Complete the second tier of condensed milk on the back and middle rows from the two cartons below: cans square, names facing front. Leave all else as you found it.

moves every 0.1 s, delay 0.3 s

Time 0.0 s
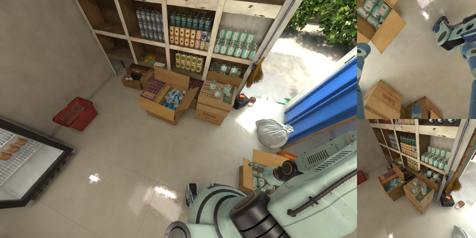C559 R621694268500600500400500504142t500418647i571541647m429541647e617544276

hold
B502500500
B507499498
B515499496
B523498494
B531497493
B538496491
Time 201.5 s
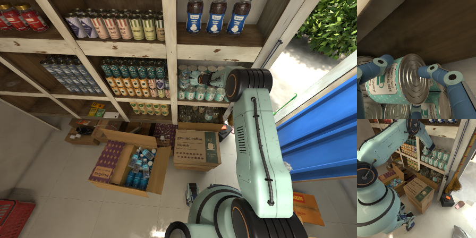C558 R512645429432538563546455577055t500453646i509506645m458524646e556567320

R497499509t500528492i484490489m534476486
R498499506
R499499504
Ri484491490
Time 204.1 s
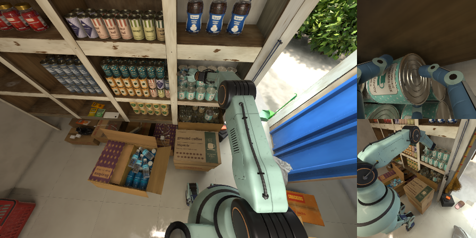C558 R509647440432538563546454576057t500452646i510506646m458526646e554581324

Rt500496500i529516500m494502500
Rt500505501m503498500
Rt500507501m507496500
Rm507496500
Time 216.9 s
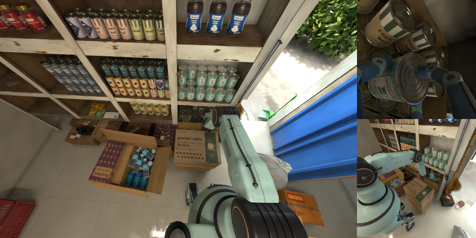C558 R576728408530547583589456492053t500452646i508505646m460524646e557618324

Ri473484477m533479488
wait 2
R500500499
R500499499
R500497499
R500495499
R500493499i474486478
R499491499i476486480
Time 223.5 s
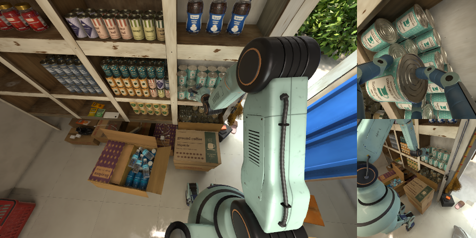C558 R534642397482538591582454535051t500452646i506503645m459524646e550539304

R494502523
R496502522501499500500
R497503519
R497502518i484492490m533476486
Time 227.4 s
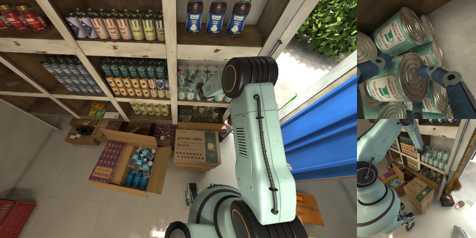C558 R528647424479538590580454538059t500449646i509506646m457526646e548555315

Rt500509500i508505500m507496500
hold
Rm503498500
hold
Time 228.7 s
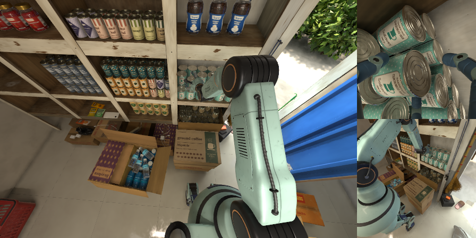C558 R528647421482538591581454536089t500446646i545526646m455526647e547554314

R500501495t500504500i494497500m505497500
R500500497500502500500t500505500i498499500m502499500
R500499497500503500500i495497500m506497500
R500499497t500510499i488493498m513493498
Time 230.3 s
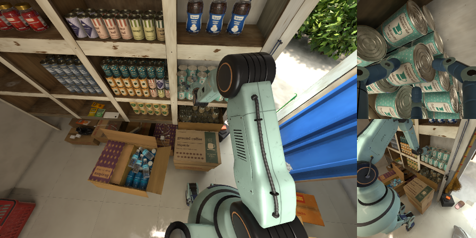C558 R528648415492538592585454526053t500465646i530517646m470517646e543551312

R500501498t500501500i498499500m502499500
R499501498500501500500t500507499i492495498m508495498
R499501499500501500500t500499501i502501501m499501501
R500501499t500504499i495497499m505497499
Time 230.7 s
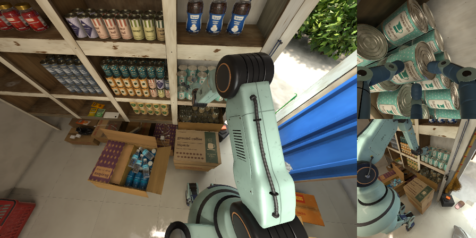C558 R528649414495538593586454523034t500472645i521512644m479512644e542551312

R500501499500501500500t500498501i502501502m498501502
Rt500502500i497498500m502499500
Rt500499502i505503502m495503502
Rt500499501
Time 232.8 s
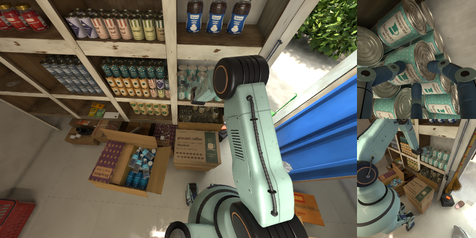C558 R528649418497538593586454522038t500473647i523514647m477514647e541553313

R501500506
R500500507
R500500507
R500500507
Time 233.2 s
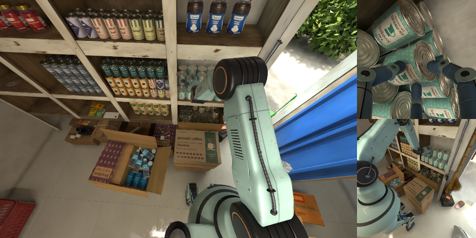C558 R528649421496538593586454522038t500473647i523514647m477514647e542555314

R500500507
R500500506t500501500
R501500505
hold
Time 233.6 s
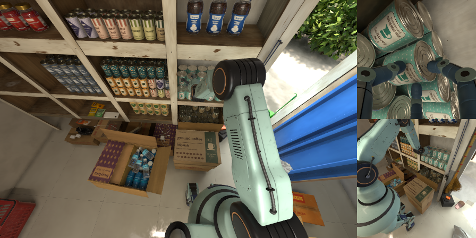C558 R528649424497538593586454522038t500473647i523514647m477514647e542556315

R500500502
hold
hold
hold
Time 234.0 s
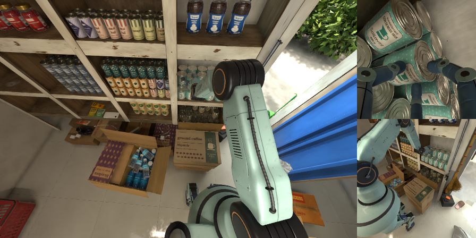C558 R528649425497538593586454522038t500473647i523514647m477514647e542557315

R500500501
R500500502
R501500503
R501500503
R501500504
R501500505
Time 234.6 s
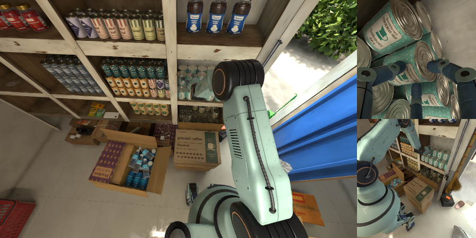C558 R528649426497538593586454522038t500473647i523514647m476514647e542557315

R501500505
R500500505
hold
R500500502
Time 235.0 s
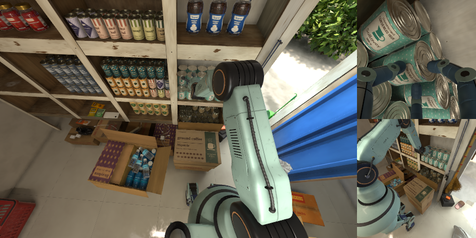C558 R529649428497538593586454522038t500473647i523514647m477514647e542558316

hold
hold
hold
R500500499
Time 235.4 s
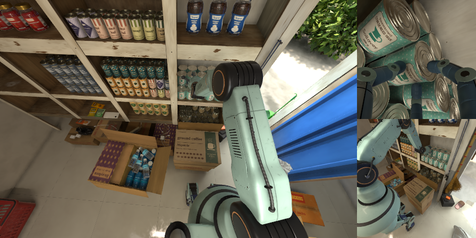C558 R529649429497538593586454522038t500473647i523514647m477514647e542559316

R500500497
R500499495
R500498492
R500499488
R500499486
R500498485
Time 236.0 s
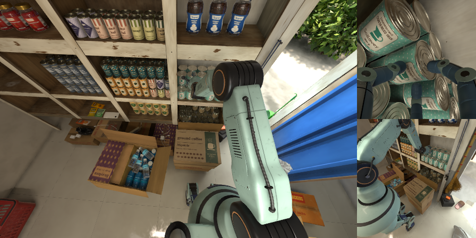C558 R529649428497538593586454522038t500473647i523514647m477514647e542558316

R501497485t500499500m499500500
R502498484
R502498484t500497500i502501500m498501500
R502498483499501500500
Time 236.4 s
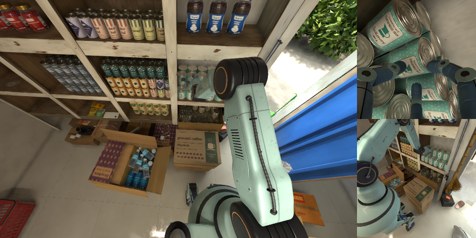C558 R529648422496538593586454522038t500473647i523514647m477514647e542555314

R502497481t500496500i504502500m497502500
R502498479499501500500m497502500
R502498479498501499500t500495500i504503500m496503500
R502498479498501499500t500497500i503502500
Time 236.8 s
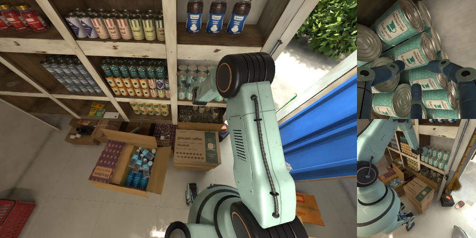C558 R530647415497538592586454522041t500471647i525514647m475514647e542550311

R502498479498501500500t500495500i504503500m496503500
R503499478498501500500t500497500
R503498478498501500500t500495500i505502500m495502500
R503499479498501500500t500497500
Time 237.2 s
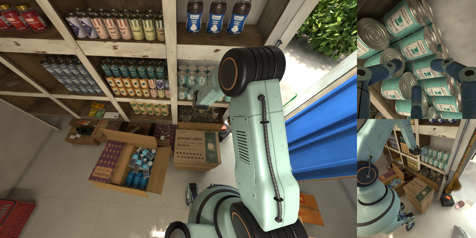C558 R531646405498540592586454522051t500466647i529517647m471517647e542545308

R504501481498500500500t500495500i504502500m495502500
R506504481498500500500t500497500i503502500
R508506483t500495500i504503500m496503500
R509508484499500500500t500497500
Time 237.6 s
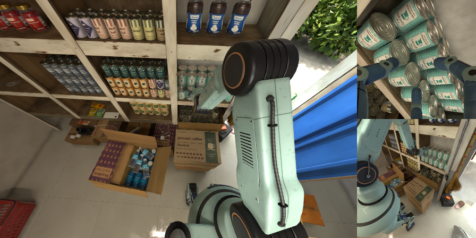C558 R532645396499542591586455522061t500461647i534519647m467519647e542540304

R510511485498499500500t500495500i505503500m496503500
R511511486
R512512486499499500500t500495500i505502500m495502500
R511512486499499500500
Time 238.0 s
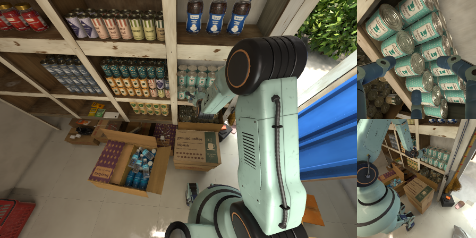C558 R535648388499544590586455523071t500456647i537522647m462522647e544539303

R511512487498499500500i502501500
R507507492
hold
hold
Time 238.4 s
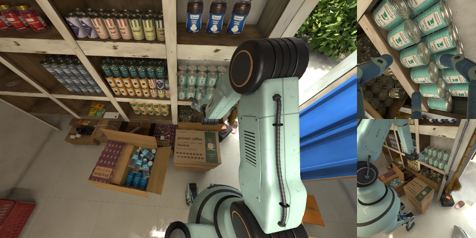C558 R540653382498546589586456525081t500451647i542524647m458524647e546540305

hold
R504505494t500497500i502502500m498502500
R509510488499499500500t500495500i505503500m496503500
R512512485
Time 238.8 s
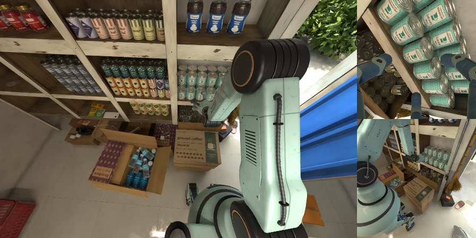C558 R542655380497547588586456526083t500450647i543524647m457524647e548541305

R512511486499499500500t500495500i505503500m495503500
R511512486
R511512486499499500500t500495500i504502500m495503500
R511511486498499500500
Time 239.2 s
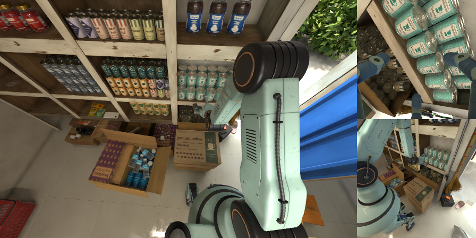C558 R545659375496548588586456528092t500446647i547527647m454527647e550542307

R511512486t500495500i504503500m496502500
R511512486499499499500
R511513485499499499500t500496500i504502500m496502500
R511512486499499500500t500497500i503502500
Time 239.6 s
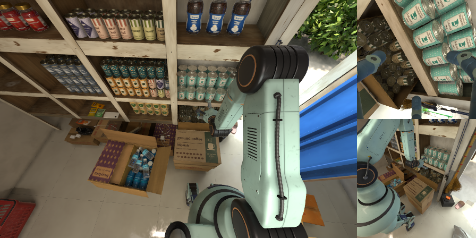C558 R550664369495550586585457530103t500440647i551529647m449530647e554545309

R511512486498499500500t500496500i504502500m496503500
R511512486t500496500i504502500
R511512486499499500500t500496500i504502500m496503500
R511512486499499500500t500496500i504502500
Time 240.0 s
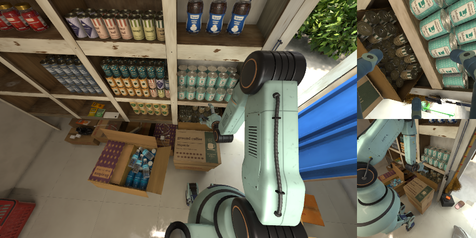C558 R555669363494551586584457532112t500436647i555532647m445532647e558550312

R511512486499499500500t500495500i504502500m495502500
R512511486499499500500
R511511486498499500500t500496500i504502500m495502500
R511511486t500497500
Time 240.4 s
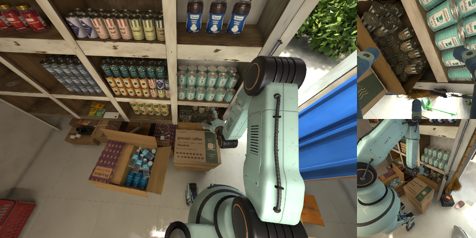C558 R560675356493553584584457534122t500430647i560535647m441535647e564554314

R511512485499499500500t500496500i505503500m496503500
R511512485499499500500t500497500
R511511486498499500500t500496500i504502500m497502500
R511511486
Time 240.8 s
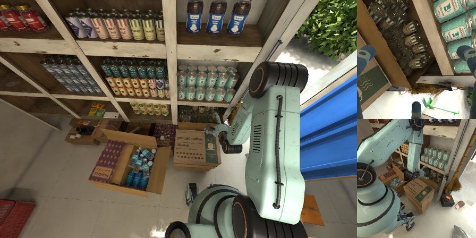C558 R564679350492555583583458535133t500425647i565537647m435537647e570559316

R510511486499499500500t500497500i502502500m497501500
R509509488t500498500
R508508491499499500500t500498500i501501500m498501500
R505505494
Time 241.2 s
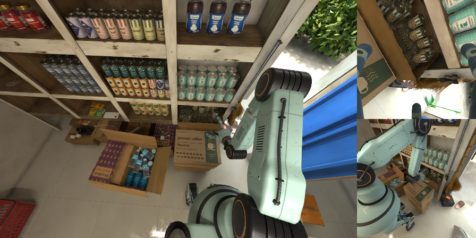C558 R569684344491556582583459537142t500420647i569540647m431540647e578565317

R503503496
R502502498
hold
hold
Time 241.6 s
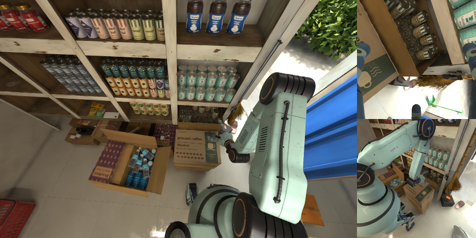C558 R572687340490557582583459539142t500418647i571541647m428541647e584569316

hold
hold
hold
hold
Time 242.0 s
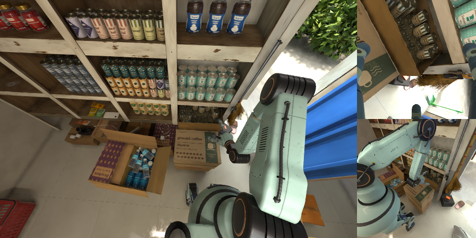C558 R572688340490557582583459539142t500418647i571541647m428541647e585570316

hold
hold
hold
hold
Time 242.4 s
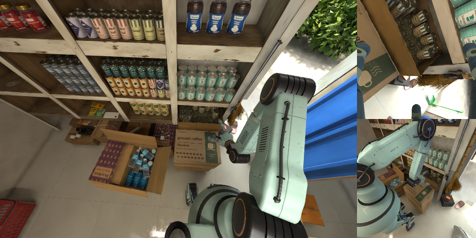C558 R572688340490557582583459539142t500418647i571541647m428541647e585570316

done
